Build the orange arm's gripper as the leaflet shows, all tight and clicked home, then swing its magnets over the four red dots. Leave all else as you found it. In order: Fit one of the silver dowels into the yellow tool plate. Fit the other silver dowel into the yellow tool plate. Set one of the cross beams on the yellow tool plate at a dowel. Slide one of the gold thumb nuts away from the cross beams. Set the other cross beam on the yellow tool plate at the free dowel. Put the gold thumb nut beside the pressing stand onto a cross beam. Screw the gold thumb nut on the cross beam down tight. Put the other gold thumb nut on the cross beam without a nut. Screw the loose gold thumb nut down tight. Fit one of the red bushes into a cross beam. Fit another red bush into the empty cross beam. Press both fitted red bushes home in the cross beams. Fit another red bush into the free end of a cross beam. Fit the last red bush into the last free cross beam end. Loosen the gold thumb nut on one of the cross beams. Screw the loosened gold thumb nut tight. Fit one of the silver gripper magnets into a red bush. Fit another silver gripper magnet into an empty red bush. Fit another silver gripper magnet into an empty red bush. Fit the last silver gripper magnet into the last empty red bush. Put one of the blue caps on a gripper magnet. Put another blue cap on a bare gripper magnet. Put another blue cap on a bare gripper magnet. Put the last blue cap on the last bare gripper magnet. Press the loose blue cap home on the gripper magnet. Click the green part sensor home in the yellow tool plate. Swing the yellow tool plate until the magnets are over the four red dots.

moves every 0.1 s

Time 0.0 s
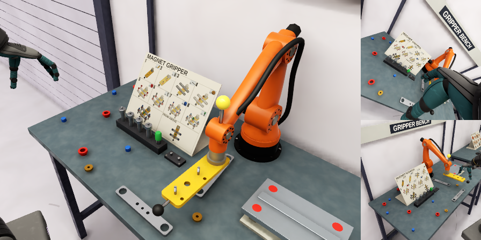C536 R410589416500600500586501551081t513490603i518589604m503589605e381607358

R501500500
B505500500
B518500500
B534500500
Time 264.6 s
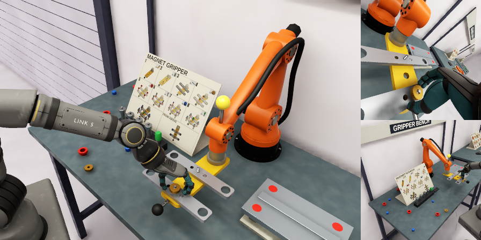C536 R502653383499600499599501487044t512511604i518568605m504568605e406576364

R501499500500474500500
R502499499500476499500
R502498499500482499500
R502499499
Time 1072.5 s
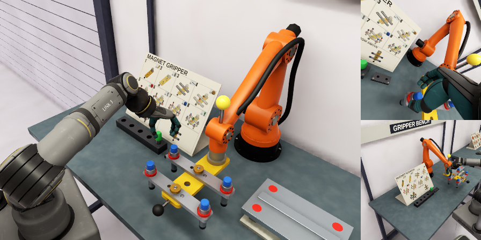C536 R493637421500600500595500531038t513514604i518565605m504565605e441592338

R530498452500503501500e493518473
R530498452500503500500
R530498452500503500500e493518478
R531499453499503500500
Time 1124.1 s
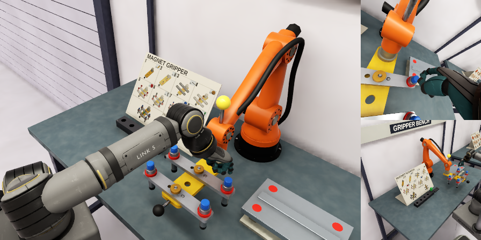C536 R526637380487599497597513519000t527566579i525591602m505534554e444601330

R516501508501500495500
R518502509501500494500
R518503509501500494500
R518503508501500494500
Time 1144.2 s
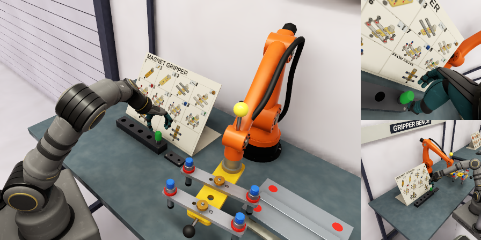C536 R484666467499600500595501532044t512512604i518568605m504568605e451588384

hold
hold
hold
R501500499
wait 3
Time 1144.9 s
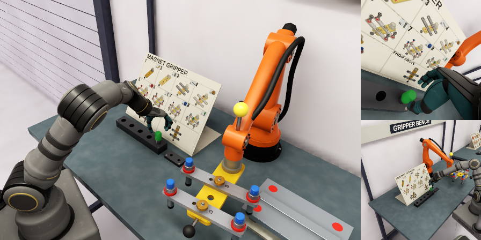C536 R484668467500600500595500532044t512512604i518568605m504568605e451589384

R500502500
R500505500
R499508500
R499510499e506506501
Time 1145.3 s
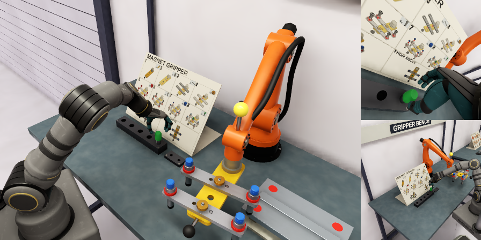C536 R484669467499600500595501532044t512512604i518568605m504568605e452589385

R499511499
R500511499e511509499
R500510500
R500509500
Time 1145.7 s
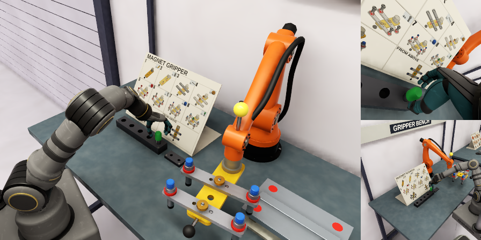C536 R484673467499600500595501532044t512512604i518568605m504568605e455592385

R500507500
R500505500
hold
hold
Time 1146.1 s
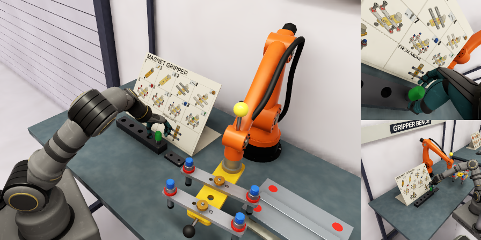C536 R484675468500600500595500532044t512512604i518568605m504568605e456593386

R501500500
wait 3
Rt500505500i500495500m500495500
hold
Ri500495500
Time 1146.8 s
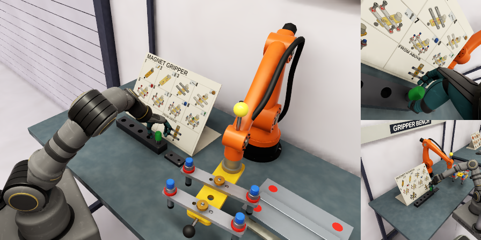C536 R484675468500600500595500532038t512514604i518565606m504565605e456593386

Rt500504500i500494500m500496500
Rt500504500i500494500m500496500
Rt500504500i500494500m500496500
Rt500504500i500494500m500496500
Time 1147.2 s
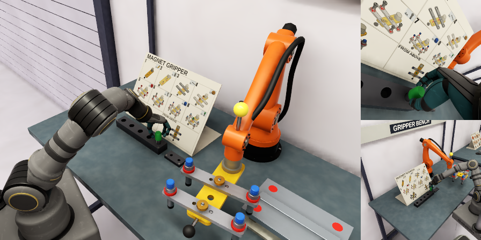C536 R484675468500600500595500532029t512518604i518559606m504561605e456593386

Rt500504500i500494500m499496500
Rt500504500i500494500m499496500
Rt500499500i500499500m500496501
Rt500499500m500496500
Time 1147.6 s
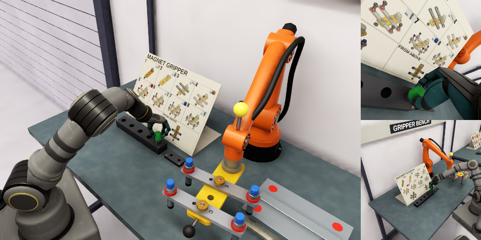C536 R484675468500600500595500532022t512520605i518554606m503556605e456593386

Rm500495500
Rm500494500
Rt501503500i499497500m500499500
Rt501510498i499494498m500499499
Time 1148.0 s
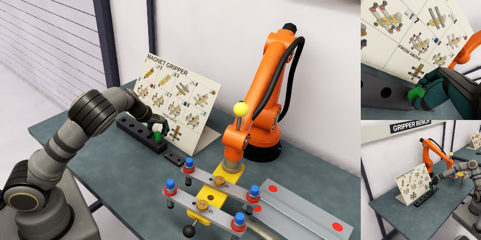C536 R484675468500600500595500532022t512518605i518554606m503552606e456593386

Rt501515496i499491497m500498498
hold
Rt501512497
Rm501496498
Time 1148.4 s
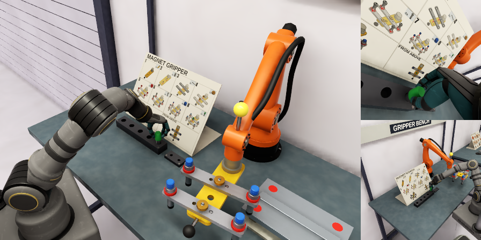C536 R484675468500600500595501532019t513521604i517553605m503553605e456593386

hold
hold
R500498500
R500497500
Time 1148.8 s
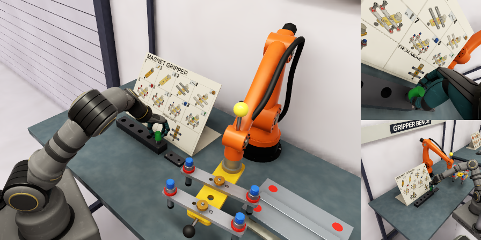C536 R484675468499600500595501532019t513521604i517553605m504553605e456593386

R500494500
R500493500
R500491499
R500490499
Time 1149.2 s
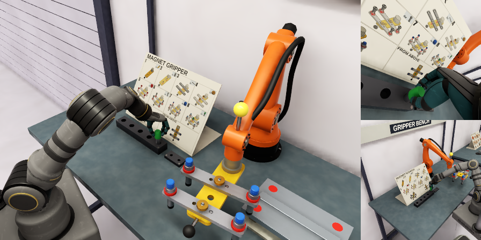C536 R483673468499600500595501532019t513521604i517553605m504553605e455592385

R500489499t500512497i500491497
R500489499t500514497i500490497
R501489500t501515496i500489496m500495498
R501488500t501516495
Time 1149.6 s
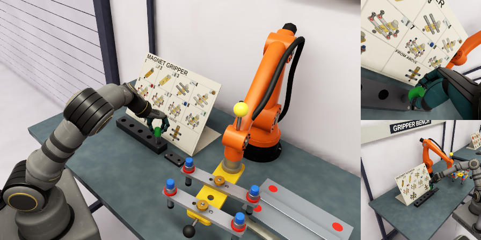C536 R483669468500600500595500532019t512521604i518553605m504553605e454591384

R500488500
R500488499
R500489499
R501489499
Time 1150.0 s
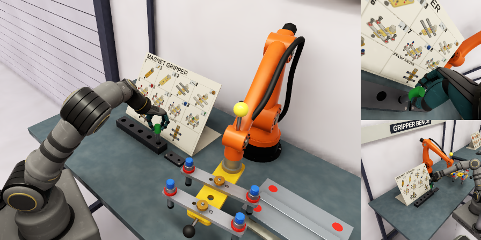C536 R483666468500600500595500532019t511521604i519553605m504553605e453590383

R501490500t503516496m500494498
R501492500
R501494500
R501495500
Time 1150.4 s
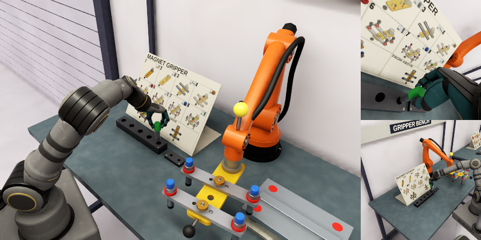C536 R484663468499600500595501532019t512521604i519552605m503553605e452589382

hold
hold
R500499499
hold
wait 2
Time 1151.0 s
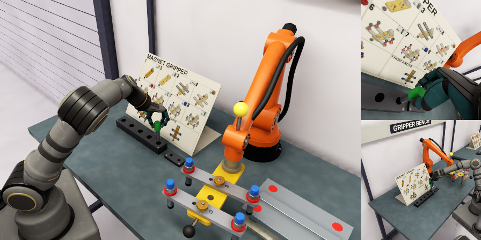C536 R484663468500600500595500532019t512521604i519552605m503553605e452589382

R501493498
R501486496500501500500
R500475494
R500468492
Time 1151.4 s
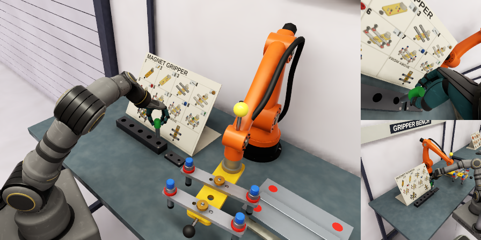C536 R484658467500600500595500531019t512521604i519552605m503553605e451588381

R499459491500501500500
R498453489500502500500
R499451486
R500452483500502500500
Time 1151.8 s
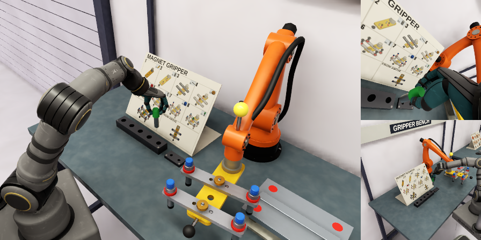C536 R483643463500600500595500530019t512521604i519552605m503553605e445583376

R503457478500503500500
R506462473500504500500
R509469466499505500500e489496475
R512475460499505500500
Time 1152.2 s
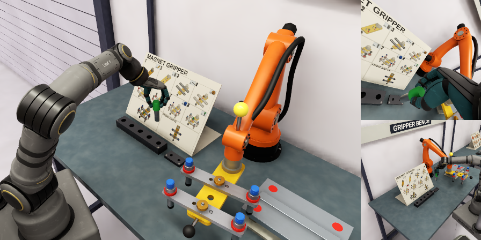C536 R485630454500600500597500526019t512521604i519552605m503553605e440580369

R513479457499506501500
R513481455500506501500
R514483455500506500500e499507467
R517485454500506500500
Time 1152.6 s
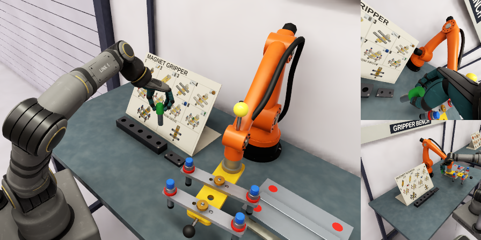C536 R489625441500600500598500520019t512521604i519552605m503553605e438581358

R522488454499507500500
R526491455499507500500t503517496e500509476
R528495456499508500500
R528498457500508501500
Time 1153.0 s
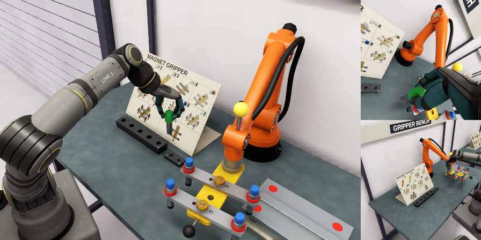C536 R498621424500600500599500511019t513521605i519553605m503552605e438584349

R529500458499508501500e499508483
R529500460499508501500
R530500460499508500500
R530500459499508500500e500506489
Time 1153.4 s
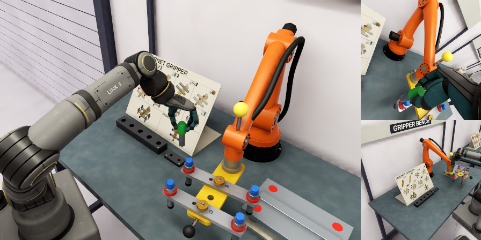C536 R507621411499600500600501502019t513521605i519553605m503552605e438587344

R529500458500508500500
R529501457500508500500
R528502456500508500500e501507490
R528504456499508500500
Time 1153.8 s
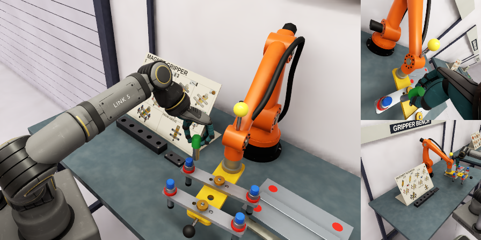C536 R517622396498600500600502493018t513521605i519553605m503552605e438589340

R527509458499506500500
R526515462499505500500
R521525468e504512487
R516533475
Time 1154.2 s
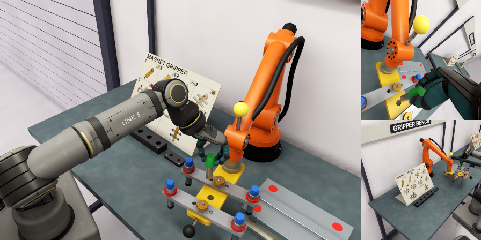C536 R525628384498600499599502487018t513521605i519553605m503552605e439591337

R509536486500500500500
R504533495
R500526501
R500518501
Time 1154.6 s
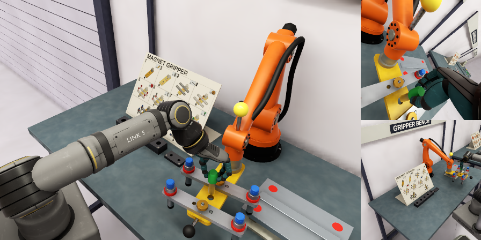C536 R527638382498600499599502487018t513521605i519553605m503552605e439594334

R500510500
hold
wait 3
R500500499
R501500498
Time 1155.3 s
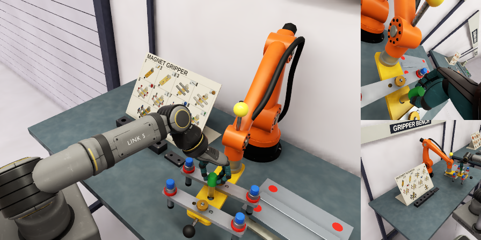C536 R527640381498600499599502487018t513521605i519553605m503552605e439595334

R501501498499500501500
R501501498
R501502498
hold
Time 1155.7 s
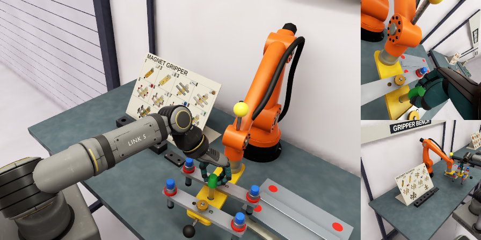C536 R527640381497600498599502487018t513521605i519553605m503552605e439595334

R500502499
R499502499t501516495i498490497
hold
hold
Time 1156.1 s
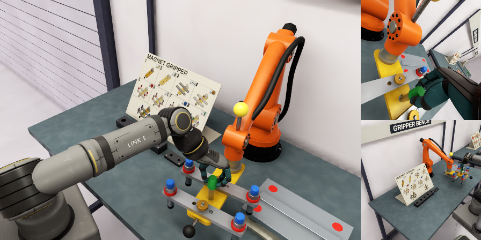C536 R527641380497600498599502487019t513522604i517553605m503553605e439595333

hold
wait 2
R501499501
R501499502
hold
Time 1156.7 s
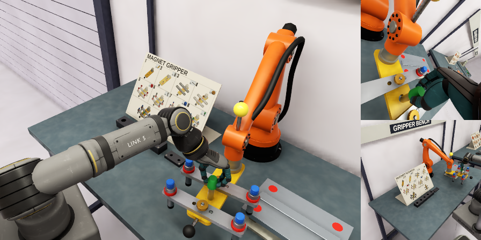C536 R527641380497600498599502487019t513522604i517553605m503553605e439595333

hold
hold
Rt500516495
hold
hold
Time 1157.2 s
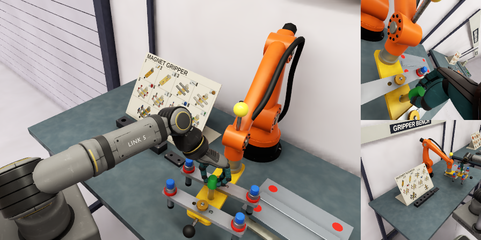C536 R527641381497600498599502487019t512522604i517553605m503553605e439595333

hold
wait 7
R501500501
hold
hold
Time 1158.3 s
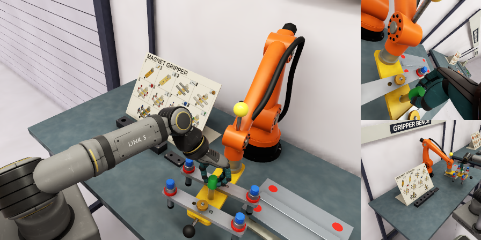C536 R527641381497600498599502487019t512522604i517553605m503553605e439595334

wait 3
R501500501
R502500502
hold
Rt500516496i500489497
